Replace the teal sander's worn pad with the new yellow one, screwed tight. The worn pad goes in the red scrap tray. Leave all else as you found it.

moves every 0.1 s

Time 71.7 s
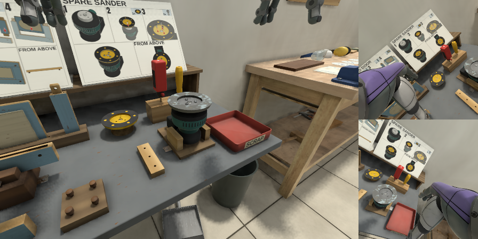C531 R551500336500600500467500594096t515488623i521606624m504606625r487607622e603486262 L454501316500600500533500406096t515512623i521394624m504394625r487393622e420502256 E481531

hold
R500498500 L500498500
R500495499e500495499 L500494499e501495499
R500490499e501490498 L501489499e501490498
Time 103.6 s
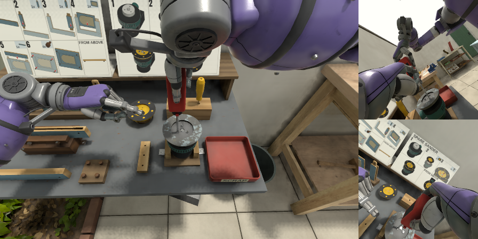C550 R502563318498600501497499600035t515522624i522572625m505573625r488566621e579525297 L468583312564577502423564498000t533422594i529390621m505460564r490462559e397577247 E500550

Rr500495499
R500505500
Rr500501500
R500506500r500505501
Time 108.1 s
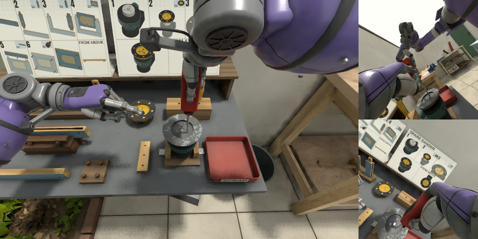C550 R510564319498600500497500600035t517522624i520572625m504572625r488563621e587526293 L468583312564577502423564498000t533422594i529390621m505460564r490462559e397577247 E500550

hold
Rt501541484
R500506499
hold
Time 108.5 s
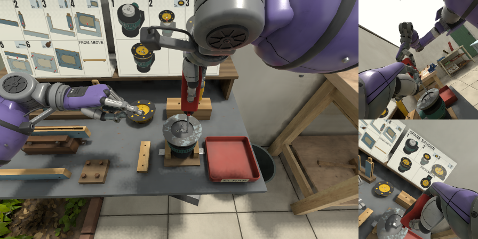C550 R510563319498600499497501600035t517522624i520572625m504572625r488563621e587526293 L468583312564577502423564498000t533422594i529390621m505460564r490462559e397577247 E500550

hold
R501505500
hold
R500505500t501541484r500499500
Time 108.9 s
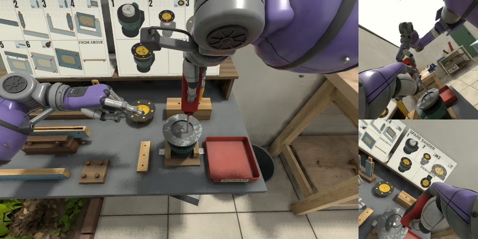C550 R510563319498600499497501600035t516522624i520572625m504572625r488563621e587526293 L468583312564577502423564498000t533422594i529390621m505460564r490462559e397577247 E500550

hold
hold
R501506500r500501500
hold
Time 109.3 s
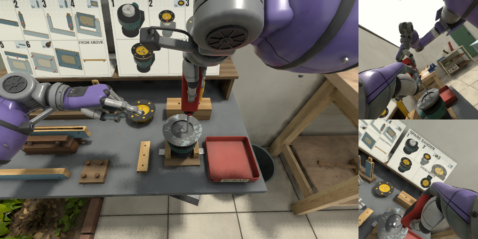C550 R510563319498600500497500600035t515522624i520572625m504572625r488564621e587526293 L468583312564577502423564498000t533422594i529390621m505460564r490462559e397577247 E500550

hold
Rr500498499
R500506499
R500505499
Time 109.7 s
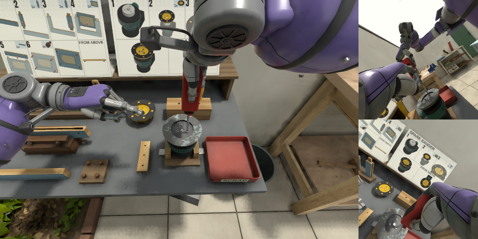C550 R510563319498600500497500600035t514522624i520572625m504572625r487564621e587526293 L468583312564577502423564498000t533422594i529390621m505460564r490462559e397577247 E500550

hold
hold
R501506500
hold
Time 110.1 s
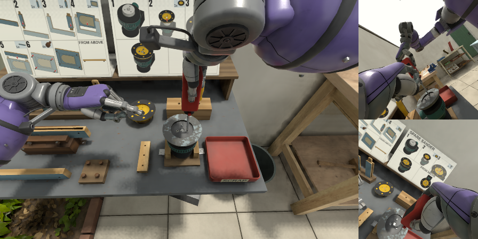C550 R510563319498600500497500600035t514522624i520572625m504572625r487563621e587526293 L468583312564577502423564498000t533422594i529390621m505460564r490462559e397577247 E500550

hold
R500506500
R500505500
hold
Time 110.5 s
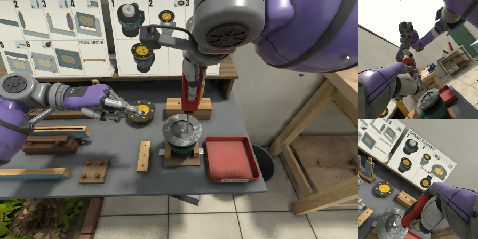C550 R510563319498600499497501600035t514522624i520572625m504572625r487563621e587526293 L468583312564577502423564498000t533422594i529390621m505460564r490462559e397577247 E500550

hold
hold
hold
hold
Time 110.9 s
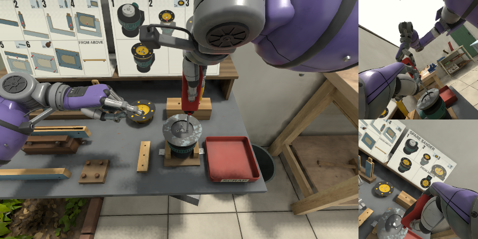C550 R510563319498600499497500600035t514522624i520572625m504572625r487563621e587526293 L468583312564577502423564498000t533422594i529390621m505460564r490462559e397577247 E500550

hold
hold
hold
hold
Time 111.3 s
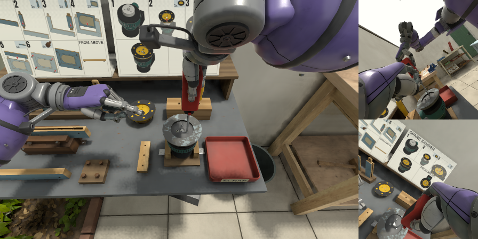C550 R510563319498600499497501600035t514522624i520572625m504572625r487563621e587526293 L468583312564577502423564498000t533422594i529390621m505460564r490462559e397577247 E500550

R501501500 L503501507
R501496499 L507501514
R500489500 L512501523
R498484501 L517501530
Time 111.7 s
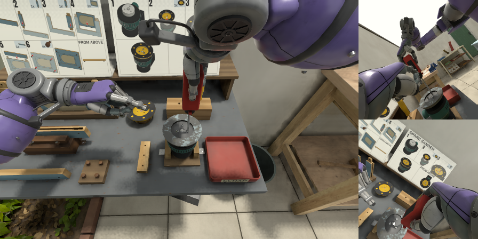C550 R510561319498600499497501600035t514521624i520572625m504572625r487563620e587525293 L471583318564577502423564498000t533422594i529390621m505460564r490462559e401578252 E500550

R495488502501500499500 L519502534
R493494502 L519502534500500500500
R494498501 L514502526
L509501517
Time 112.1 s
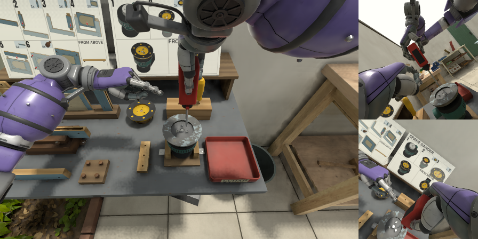C550 R508558319499600500497500600035t514521624i520572625m504572625r487563620e584523294 L479584332564576501424564498000t533422594i529390621m505460564r490462559e411578266 E500550

L503500508
L501500502
R500499500
hold
hold
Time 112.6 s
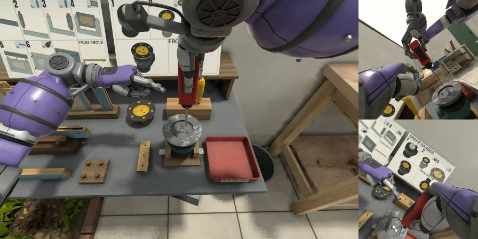C550 R508558319499600500497500600035t514521624i520572625m504572625r487563620e583523294 L480584334564577502423564498000t533422594i529390621m505460564r490462559e413578267 E500550

hold
L506501500
L514501500
L522500499e506502503
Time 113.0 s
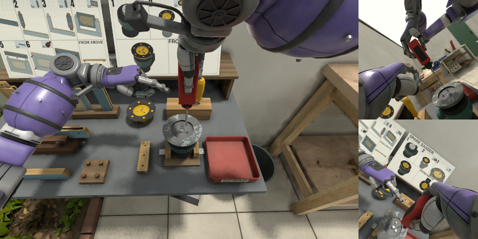C550 R508558320499600500497500600035t514521624i520572625m504572625r487563620e584523294 L484584334564577502423564498000t533422594i529390621m505460564r490462559e414578268 E500550

L526500498e507502504
L527500498
L524500497
L515500493
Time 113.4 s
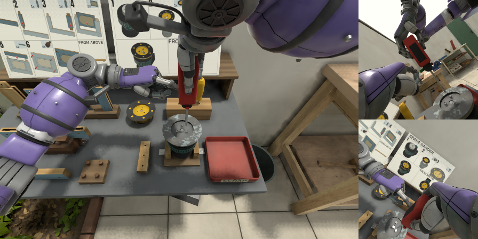C550 R508558320499600500497500600035t514521624i520572625m504572625r487563620e583523294 L495584333564577501423564498000t533422594i529390621m505460564r490462559e418579270 E500550

L506501489
L502501489
L502501491
L501501494
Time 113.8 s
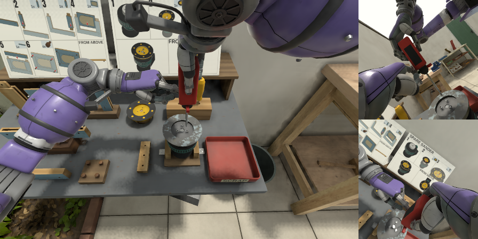C550 R508558319499600500497500600035t513521624i520571625m504572625r487563620e584523294 L496584329564577502423564498000t533422594i528390621m505460564r490462559e417581267 E500550

L500500499
L499499505
Rt505542483i501473490m500484494r500499500 L496499511
L488500511
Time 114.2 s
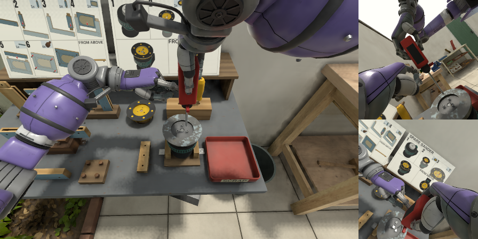C550 R508558320499600500497500600035t513521624i522571625m504572625r487563621e583523294 L494584332564577501423564498000t533422594i529390621m505460564r490462559e417580269 E500550

R501499500 L479501507
R508499499i498474491 L475501502500499501500
R517499499 L477501498499498502500
R531499499 L485500495498495504500
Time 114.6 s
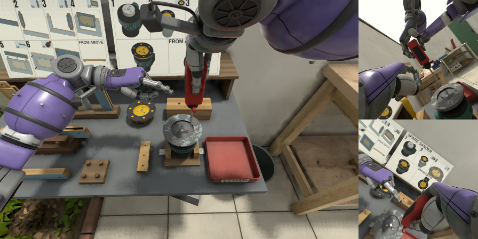C550 R512558319499600500497500600035t513521624i523571625m504572625r487563620e587524293 L485584333563577502423563496000t533422594i529390621m505460564r490462559e414579267 E500550

R541498500t506542483r500501500 L495498491497493507500
R548498500e543502470 L500497488496490510500e478490488
R549499499e542502466 L502498486496488511500
R549501498500499499500t507542483r501498500e541505461 L502498485496488512500
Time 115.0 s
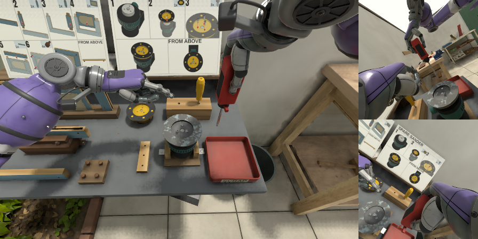C550 R534557319499600500497500600035t513521624i522571625m504572625r487563620e605525280 L484584327549587506416549479000t533422594i529390621m505460564r490462559e405575262 E500550

R550504497500498499500e539507456 L503498485495488512500
R552509496500497499500e538508450 L504499486495488511500
R553515496499496500500r500503501 L506502486495488511500
R549515495500495500500 L512503490496488512500
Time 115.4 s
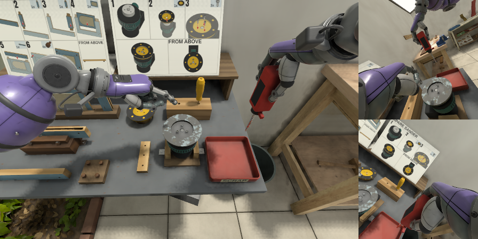C550 R557563318499600500491500600035t514521624i522571625m504572625r488563621e622529259 L486585321531595507414531460000t533422594i529390621m505460564r490462559e399569260 E500550

R548516494500495499500 L520507494496488512500
R548517494500495499500t506542483r500500499 L528511498495488511500
R548517495500495500500r500498499 L533513501495487511500
R544516496500495500500 L534513502496488511500
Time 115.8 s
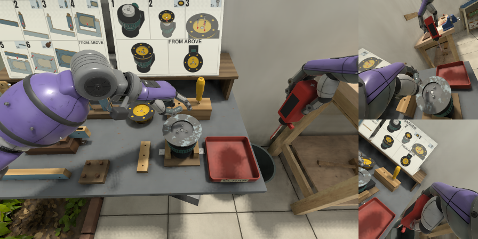C550 R578571316500600500483500599035t515521624i522571625m504572625r488563620e629530236 L497590321513599504419513442000t533422594i529390621m505460564r490462559e408571270 E500550

R541514496500495500500t506542483r500496499 L532513502497489510500
R532511496500496500500r500498500 L524510502498492508500
R520507497r500501500 L515506501499495505500
R509502499r500504501 L508503499499498503500
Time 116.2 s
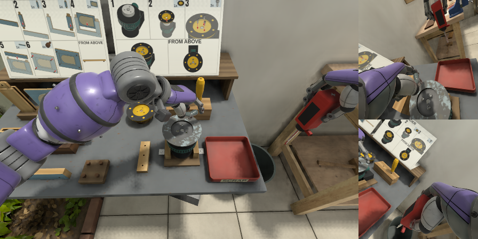C550 R590575315500600500479500598035t515521624i522571625m504572625r488562620e630529225 L507594321502600502425503434000t533422594i529390621m505460564r490462559e421573278 E500550

hold
R500499500t506542483r500499500
Rr500495499
Rr500496499
